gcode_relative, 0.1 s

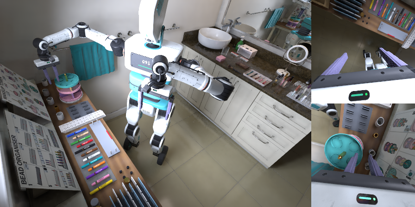R 312 -597 188, 1 2 -100, 92 -40 0, 42. L 407 168 354, 0 0 -100, 0 -100 0, 128. Base. Camera 970 349 961, -70 -22 -68, -39 92 10

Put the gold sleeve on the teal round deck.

T1 G91 G1 X17.8 Y11.4 Z-0.8 A2.1 B-1.0 C1.8 S41.7
